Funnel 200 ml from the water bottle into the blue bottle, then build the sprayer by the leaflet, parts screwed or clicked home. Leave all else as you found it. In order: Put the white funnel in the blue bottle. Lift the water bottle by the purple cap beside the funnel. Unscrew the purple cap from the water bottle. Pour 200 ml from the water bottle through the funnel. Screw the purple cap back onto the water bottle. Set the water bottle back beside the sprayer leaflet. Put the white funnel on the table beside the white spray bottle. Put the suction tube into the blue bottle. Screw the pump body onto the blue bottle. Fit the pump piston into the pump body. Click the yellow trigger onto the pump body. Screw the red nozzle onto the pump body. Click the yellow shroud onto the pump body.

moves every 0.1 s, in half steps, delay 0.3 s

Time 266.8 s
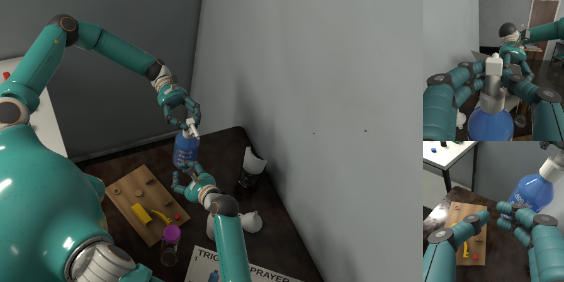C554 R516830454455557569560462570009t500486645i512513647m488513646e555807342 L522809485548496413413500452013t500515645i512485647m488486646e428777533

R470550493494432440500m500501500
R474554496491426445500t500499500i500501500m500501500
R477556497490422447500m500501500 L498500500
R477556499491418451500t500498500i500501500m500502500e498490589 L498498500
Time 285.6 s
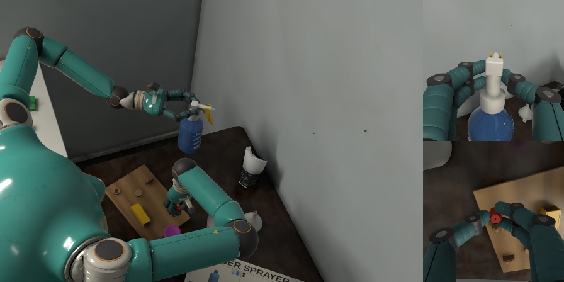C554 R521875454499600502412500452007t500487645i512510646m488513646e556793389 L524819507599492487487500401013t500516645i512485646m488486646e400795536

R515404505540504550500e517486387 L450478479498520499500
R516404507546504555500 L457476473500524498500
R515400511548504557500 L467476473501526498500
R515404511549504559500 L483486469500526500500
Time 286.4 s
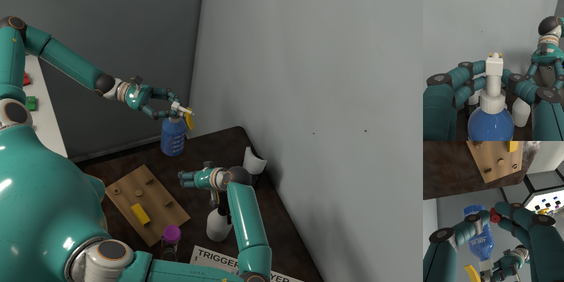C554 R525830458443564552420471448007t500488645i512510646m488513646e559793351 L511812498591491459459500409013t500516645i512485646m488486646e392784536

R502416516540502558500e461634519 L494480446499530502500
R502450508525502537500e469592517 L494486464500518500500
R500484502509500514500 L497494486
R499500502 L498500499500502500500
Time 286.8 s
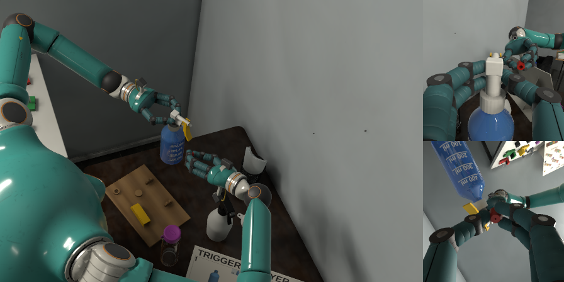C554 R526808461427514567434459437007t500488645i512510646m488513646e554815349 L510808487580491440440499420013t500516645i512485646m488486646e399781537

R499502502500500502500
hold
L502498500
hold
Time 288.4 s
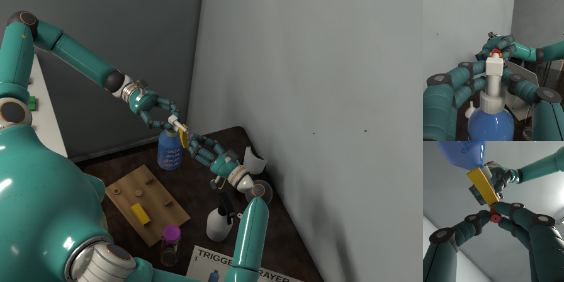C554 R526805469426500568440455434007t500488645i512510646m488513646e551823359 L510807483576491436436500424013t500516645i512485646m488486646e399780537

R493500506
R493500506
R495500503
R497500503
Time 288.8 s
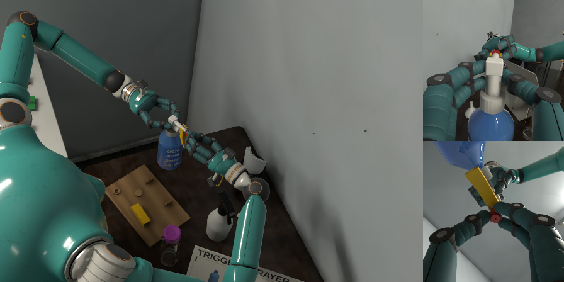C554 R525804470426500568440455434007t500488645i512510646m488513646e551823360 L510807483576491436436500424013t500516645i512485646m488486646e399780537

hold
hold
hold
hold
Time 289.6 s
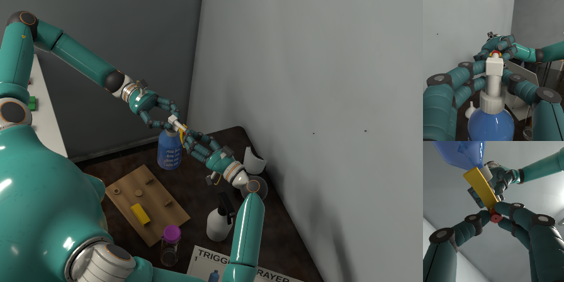C554 R524804471426500568439455434006t500488645i512510646m488513646e551823361 L509807484576491436436500423013t500516645i512485646m488486646e399780537

R498500500447500547500
R498502499437500558500
R498502499434500559500
R498500500434500559500
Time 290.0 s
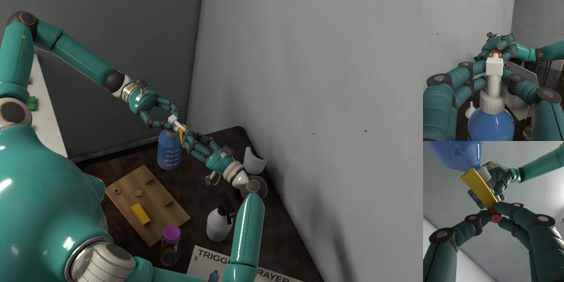C554 R524804471426500568447438442006t500488645i512510646m488513646e552821360 L509807484576491436436500424013t500516645i512485646m488486646e399780537

R498498500434500559500
R498500499434500561500
R498500499434500561500
R498500499434500559500
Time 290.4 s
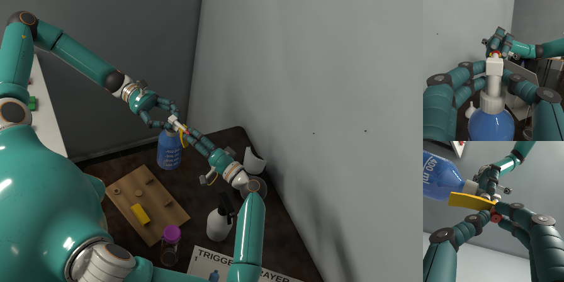C554 R523805471426500568484403483006t500488645i512510646m488513646e555815358 L509807484576491436436500423013t500516645i512486646m488486646e399780537

R498500500434500559500
R498498500434500559500
R498498500434500559500
R498498500434500559500
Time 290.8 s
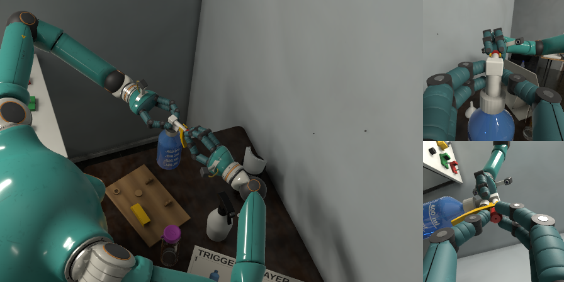C554 R523805470427500568529410532006t500488645i512510646m488513646e557810357 L509807484576491436436500423013t500516645i512486646m488486646e399780537

R500500500434500559500
R500498500434500561500
R500498500434500561500
R498498500434500559500
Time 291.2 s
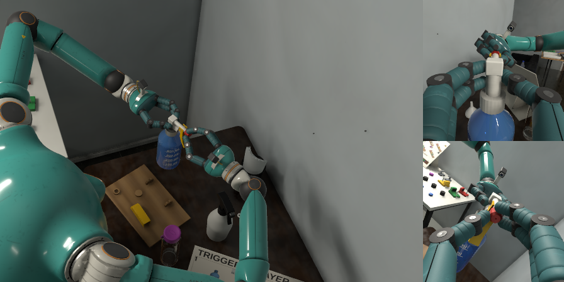C554 R523804470426500568561457567006t500488645i512510646m488513646e558804356 L509807484576491436436499423013t500516645i512486646m488486646e399780537

R499500502434500559500
R499500502434500559500
R500500502434500561500
R500498502434500561500
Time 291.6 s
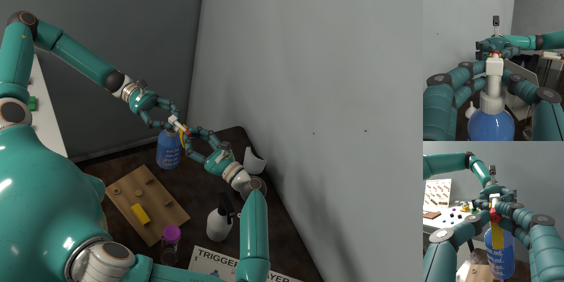C554 R523804470426500568566523572006t500488645i512510646m488513646e558804356 L509807484576491436436499424013t500516645i512486646m488486646e399780537

R500500500434500559500
R499500502434500559500
R499500502434500559500
R500500502434500559500
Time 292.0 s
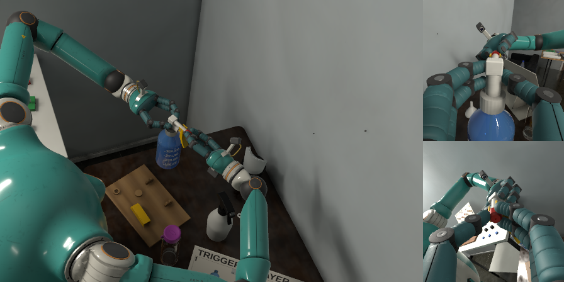C554 R523803470426500568541579545006t500488645i512509646m488513646e558804356 L509807484576491436436500424013t500516645i512486646m488487646e399780537

R500500502434500559500
R500502502434500561500
R499502502434500561500
R498502500440500553500
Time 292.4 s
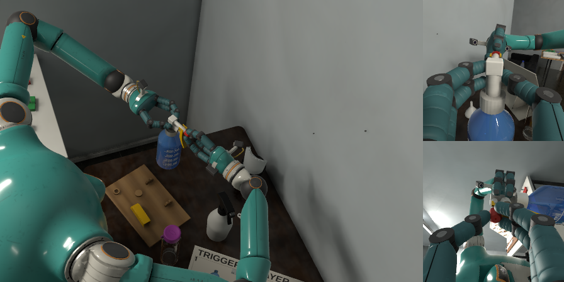C554 R523803471426500568499600499006t500488645i512509646m488513646e558804357 L509807483576491436435500424013t500516645i512486646m488487646e399780537

R498500500466500529500
hold
hold
R500500500500500500500t500508497i500495499
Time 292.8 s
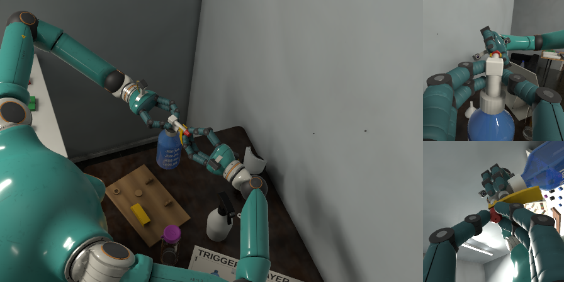C554 R523804471426500568461581457006t500488645i512509646m488513646e558804357 L509807483576491436435500424013t500516645i512486646m488487646e399780537

Rt500504499i500498500m500496499
Rt500499500i500500499m500501500 Lt500472485i500526487m500522490
Rt500498500i500502500m500502500
Rt500497500i500503500m500503500
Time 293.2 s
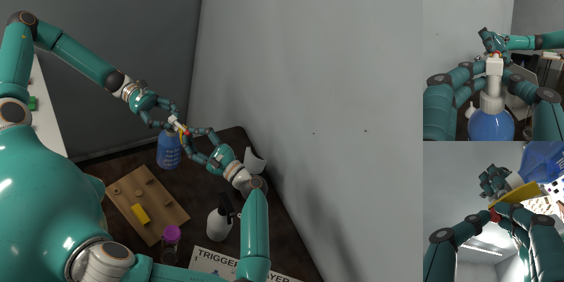C554 R523804471426500568460580456007t500488645i512510647m488513646e558804357 L509807483576491436435500424013t500516645i512486646m488486646e399780537

Rt500497500i500504500m500504500
Rt500490500i500512500m500509500
Rt500486500i500515500m500512500
Rt500489500m500509500
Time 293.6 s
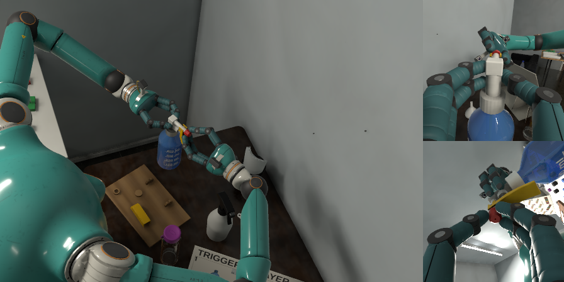C554 R523804471426500568460580456012t500485645i512512647m488515646e558804357 L510807483576491436435500424013t500516645i512485646m488486646e399780537

Rt500495500i500507500
Rm500502500
hold
hold
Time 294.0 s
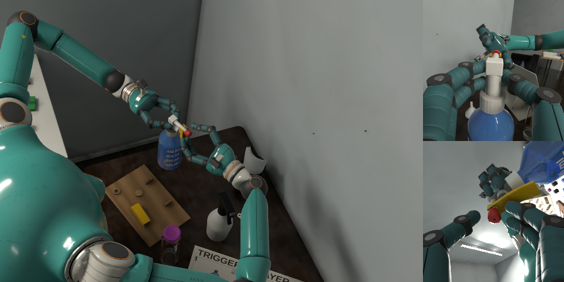C554 R523804471426500568460580456037t500472646i512526647m488526646e558804357 L510807483576491436436500424013t500516645i512485646m488486646e399780537

R501500498508500492500
R503500495521500483500e493526497
R501500496541500464500e482560502
R501500498563500444500e468590514
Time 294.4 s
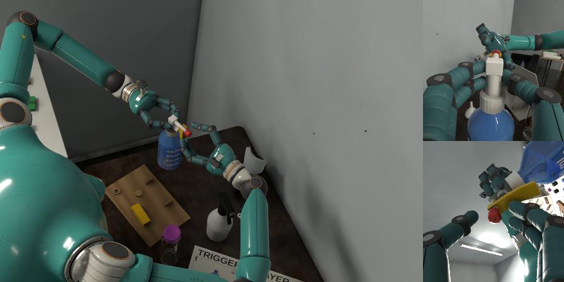C554 R523804471426500568460581457039t500471646i512527647m488527647e558804357 L510807483576491436436500424013t500516645i512485646m488486646e399780537

R501500498575500433500e467584518
R502502500576500431500
R498500499576500431500
R498500499577500433500
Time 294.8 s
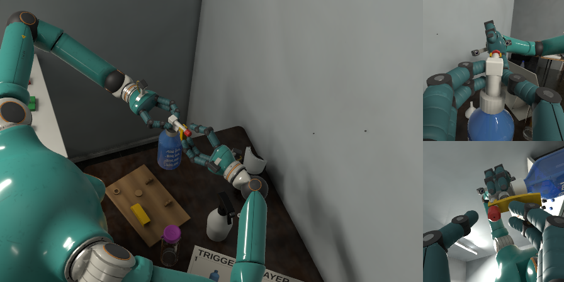C554 R524803470426500567491599490039t500471646i512528647m488528647e553820359 L510807483576491436436500424013t500516645i512485646m488486646e399780537

R498502499577500433500
R498500500578500430500
R498500500578500430500
R500502500576500431500e479526517
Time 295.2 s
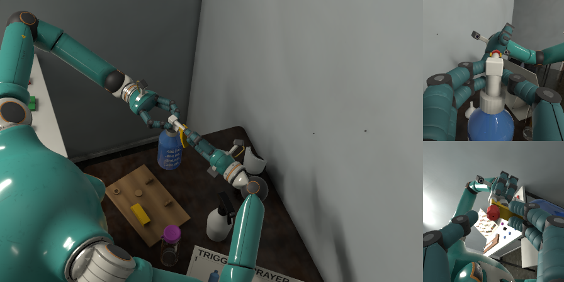C554 R524804470426500568541579545039t500471646i512528647m488528647e548829362 L510807483576491436436500424013t500516645i512485646m488486646e399780537

R500502498576500431500
R500502500576500431500
R499504502576498431500
R499508502576498431500
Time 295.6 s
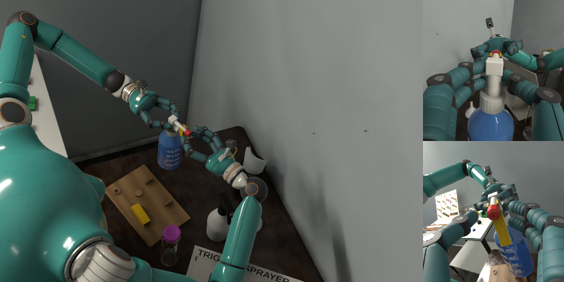C554 R524804470427500568568512573039t500471646i512528647m488528647e543836367 L510807483576491436436500424013t500516645i512485646m488486646e399780537

R501508504577500433500
R499510504577498433500
R499510504576498431500e484518518
R503504503576500431500
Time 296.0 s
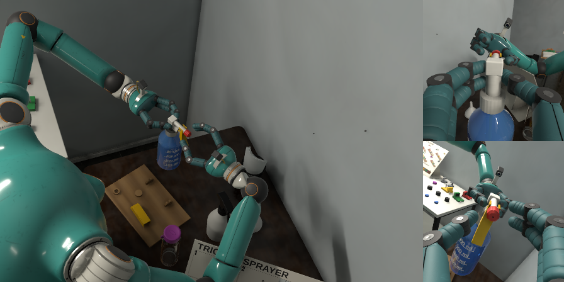C554 R524804469427501568553437557039t500471646i512528647m488528647e538840372 L509807483576491436436500424013t500516645i512485646m488486646e400780536

R502496500578500430500
R500498500578500430500
R500500502576500431500
R500500502576500431500
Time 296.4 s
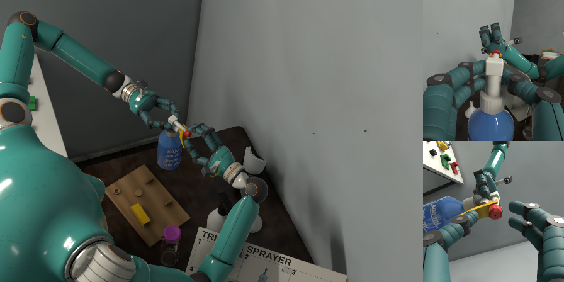C554 R524805470426500568507401508039t500471646i512528647m488528647e534844376 L510807484576491436436499424013t500516645i512485646m488486646e399780537

R500498502578500430500
R500498500576500431500
R500498500554500450500
hold
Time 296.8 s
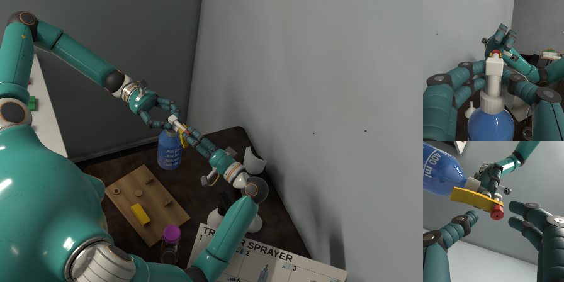C554 R524805470426500568457422454039t500471646i512528647m488528647e531846381 L510807483576491436436500424013t500516645i512485646m488486646e399780537

hold
R500502500500500500500
hold
hold
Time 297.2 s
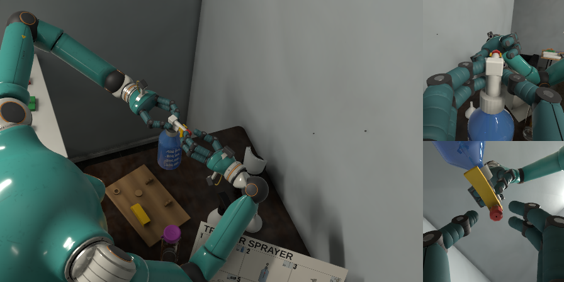C554 R524804470426500568439455434039t500471646i512528647m488528647e530846382 L510807483576491436436500424013t500516645i512485646m488486646e399780537

R500500500
hold
hold
R498500500500502500500
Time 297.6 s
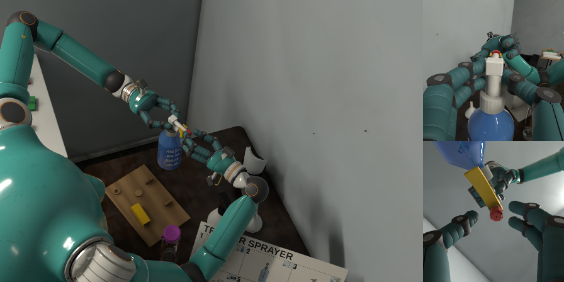C554 R524804470426500568439455434039t500471646i512528647m488528647e530847382 L510807483576491436436500424013t500516645i512485646m488486646e399780537

R498500499
hold
R500500500
Rt500505500i500495500m500495500
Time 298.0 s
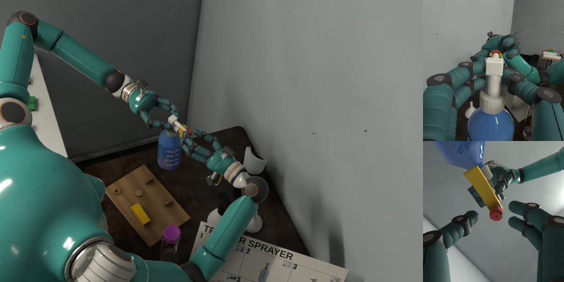C554 R524804471427500568439455435039t500471646i512528647m488528647e529847382 L510807483576491436436500424013t500516645i512485646m488486646e399780537

hold
Rt500505500i500495500m500495500
Rt500505500i500495500m500495500
Rt500505500i500495500m500495500
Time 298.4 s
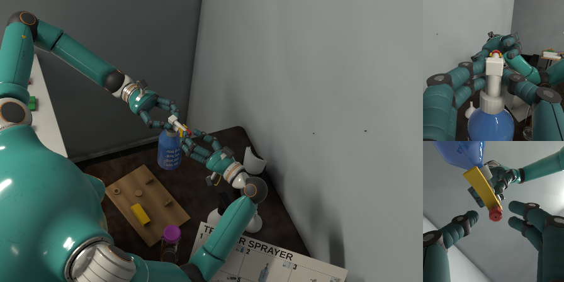C554 R524804470427500568439455435035t500474646i512525647m488525647e529847382 L510807483576491436436500424013t500516645i512485646m488486646e399780537

Rt500505500i500495500m500495500
Rt500505500i500495500m500495500
Rt500505500i500495500m500495500
Rt500505500i500495500m500495500
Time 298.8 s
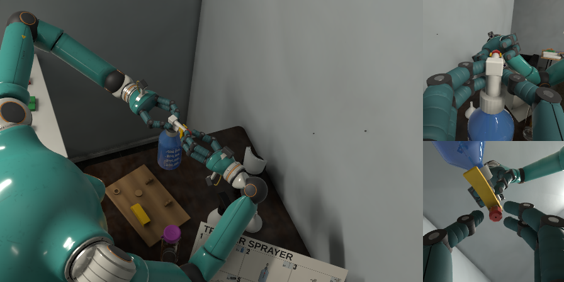C554 R524804470427500568439455435022t500480646i512519647m488519647e529847382 L510807483576491436436500424013t500516645i512485646m488486646e399780537

Rt500505500i500495500m500495500
Rt500505500i500495500m500495500
Rt500500499i500497500m500500499
Rt500504498i500497499m500497499
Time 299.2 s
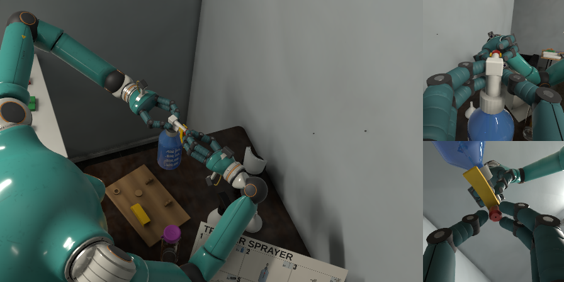C554 R524804470427500568439455435011t500486646i512514647m488514647e529847382 L510807483576491436436500424013t500516645i512485646m488486646e399780537

Rt500508496i500495497m500494497
Rt500509497
Rt500507497m500495498
R500500500492500510500
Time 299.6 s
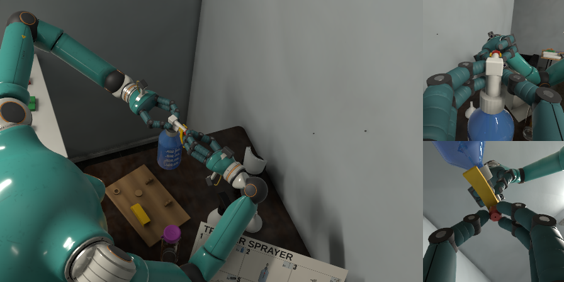C554 R524804470427500568439455435009t500486646i512512647m488513647e529847382 L510807483576491436436500424013t500516645i512485646m488486646e399780537

R500500500462500538500
R500502498432500561500
R500502498422500570500
R500502498422500571500t500508497i500494498m500494498
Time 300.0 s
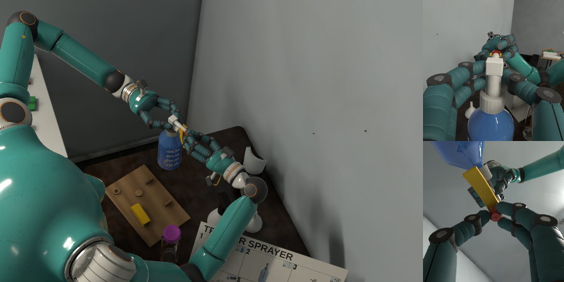C554 R524804470427499568442447438008t500487645i512512646m488513646e530847381 L510807483576491436436500424013t500516645i512485646m488486646e399780537

R500500498423500573500t500509497m500493498
R500500498421500574500t500509496i500493497
R500500498420500572500m500492497e523484474
R500498498420498572500
